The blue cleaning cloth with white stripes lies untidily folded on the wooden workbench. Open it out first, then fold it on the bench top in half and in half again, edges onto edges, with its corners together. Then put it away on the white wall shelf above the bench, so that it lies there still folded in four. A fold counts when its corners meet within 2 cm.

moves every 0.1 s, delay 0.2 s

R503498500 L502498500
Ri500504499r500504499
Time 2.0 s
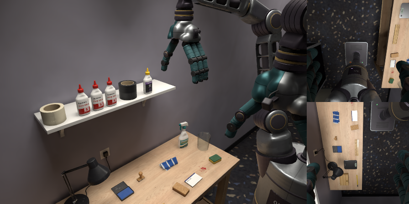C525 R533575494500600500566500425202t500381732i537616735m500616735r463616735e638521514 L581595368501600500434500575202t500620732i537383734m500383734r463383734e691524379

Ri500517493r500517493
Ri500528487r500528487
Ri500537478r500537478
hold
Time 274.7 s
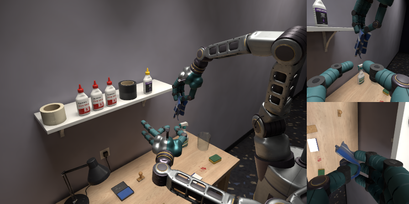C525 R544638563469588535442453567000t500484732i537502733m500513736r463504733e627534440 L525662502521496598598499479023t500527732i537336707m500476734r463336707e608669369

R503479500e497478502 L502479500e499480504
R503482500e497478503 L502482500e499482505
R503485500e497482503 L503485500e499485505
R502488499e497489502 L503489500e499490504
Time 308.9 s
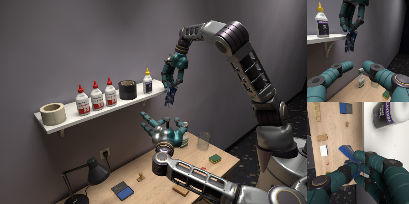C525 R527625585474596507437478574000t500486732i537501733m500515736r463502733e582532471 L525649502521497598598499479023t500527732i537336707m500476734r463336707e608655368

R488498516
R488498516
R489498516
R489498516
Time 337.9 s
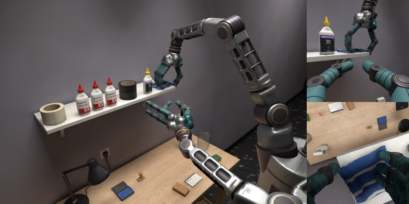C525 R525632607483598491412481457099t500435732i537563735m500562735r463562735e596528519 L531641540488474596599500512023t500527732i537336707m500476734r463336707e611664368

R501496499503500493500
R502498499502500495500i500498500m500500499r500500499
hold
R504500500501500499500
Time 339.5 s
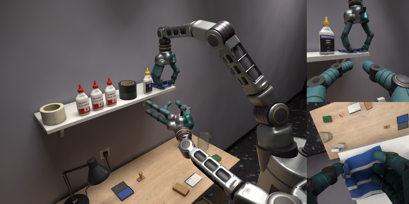C525 R522629606507600503410507457073t500449731i537550734m500550734r463551734e583534512 L531641540488474596599500512023t500527732i537336707m500476734r463336707e611664368

R500500498
Ri500498500m500497500r500497500
R502499499
hold
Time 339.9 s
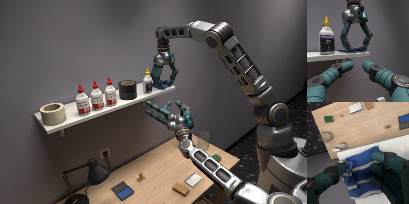C525 R521629605508600504410509457063t500454731i537545734m500545734r463546734e581535512 L531641540488474596599500512023t500527732i537336707m500476734r463336707e611664368

Rt500499500
hold
Ri500500501
R502499499501500498500t500502500i500499500m500499500r500499500
R501498498501500497500t500505499i500497500m500497500r500497500
R499498498502500497500t500506499
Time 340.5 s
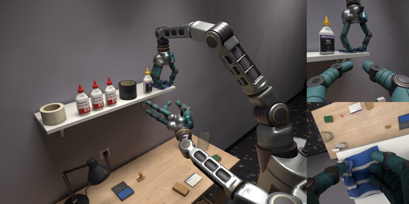C525 R521629605508600504410509457061t500454731i537544734m500544734r463544734e581535512 L531641540488474596599500512023t500527732i537336707m500476734r463336707e611664368

R499499498502500497500i500497500m500497500r500497500
R499499497t500504500i500497500m500497500r500497500
R500499498501500498500t500504500i500497500m500497500r500497500
R500499498501500498500m500497500r500497500
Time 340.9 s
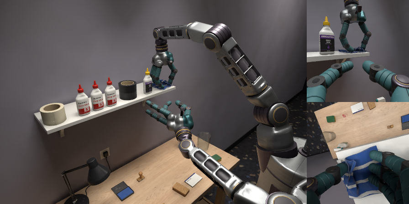C525 R520628605512599506411513457054t500459730i537541734m500541734r463541734e579537511 L531641540488474596599500512023t500527732i537336707m500476734r463336707e611664368

R499499498t500503500i500498501m500497500r500497500
R499499498501500499500t500503500i500498501m500497500r500497500
Rt500503500i500498501
R501499498501500499500t500503500i500498500m500498500r500498500
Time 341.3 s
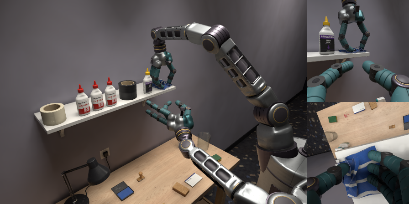C525 R519628604514599507411516457046t500462730i537537733m500537734r463537734e577538510 L531641540488474596599500512023t500527732i537336707m500476734r463336707e611664368

R502499499t500503500m500498500r500498500
Rt500501500
Rt500499501i500500501
Rm500500501
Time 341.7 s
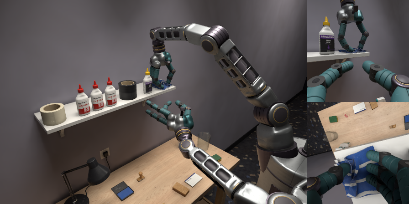C525 R518628604515599508411517457040t500466730i537533733m500534734r463535734e576539510 L531641540488474596599500512023t500527732i537336707m500476734r463336707e611664368

Rt500498501i500501501r500500501
hold
R504499500499500502500
R505500501498500505500
R506501501497500507500
R506501501496500508500
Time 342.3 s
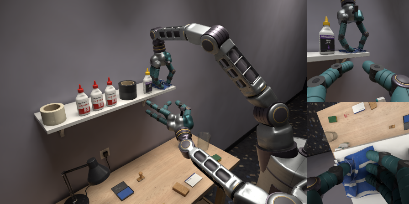C525 R518628604514599506411515457040t500465731i537533734m500533734r463534734e576539510 L531641540488474596599500512023t500527732i537336707m500476734r463336707e611664368

R505501500497500506500
hold
R501500499500500501500
hold
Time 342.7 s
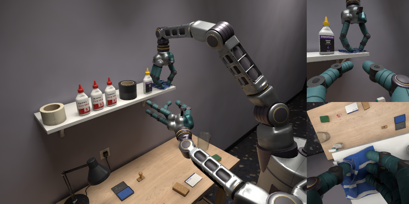C525 R519629604505600502410505456040t500465731i537533734m500533734r463534734e582535512 L531641540488474596599500512023t500527732i537336707m500476734r463336707e611664368

hold
R504499500e492507499
R505500501t500493501i500506501m500506501r500506501
R505500501500500500500t500478502i500521502m500521502r500521502
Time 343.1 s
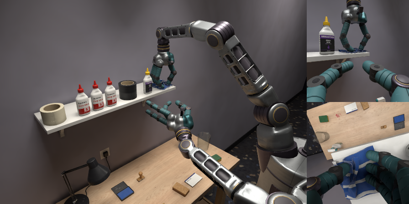C525 R518629604504600502410504456040t500465731i537533734m500533734r463533734e583534513 L531641540488474596599500512023t500527732i537336707m500476734r463336707e611664368

R506500501t500465501i500534501m500529501r500529501
R505500501500500500500t500467500i500535500m500529500r500529500
R505501500500500500500i500530499m500530498r500530498
R504502500i500522499m500524498r500524498
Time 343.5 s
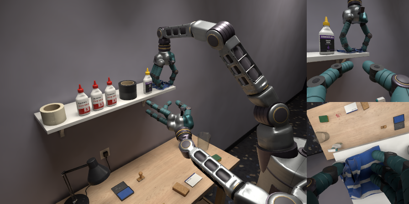C525 R520629605503600501410503456082t500442733i537554735m500553735r463553735e583534513 L531641540488474596599500512023t500527732i537336707m500476734r463336707e611664368

R504501500i500515499m500519498r500519498
R505500501501500500500r500511499
R506500501i500504500
R506499501i500500501m500500501r500500501
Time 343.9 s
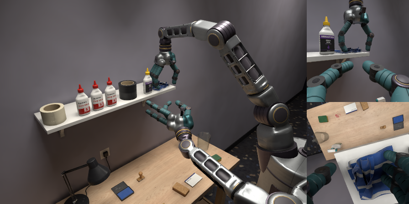C525 R521629605502600500410502456125t500427732i537580733m500580733r463580733e584534513 L531641540488474596599500512023t500527732i537336707m500476734r463336707e611664368

R506499501i500497501m500494501r500497501
R506499501i500494501m500490501r500491501
R506499501500500499500i500491501m500490501r500490501
R506500502500500500500i500491501m500491501r500490501
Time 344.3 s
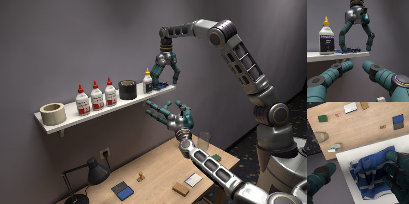C525 R522629605502600501410502456125t500427732i537582734m500580734r463582734e586533513 L531641540488474596599500512023t500527732i537336707m500476734r463336707e611664368

R507501502500500501500i500491501m500493501r500492501
R508501502500500501500i500493500r500494500
R508501501500500501500i500494500
R506501501500500501500i500495500
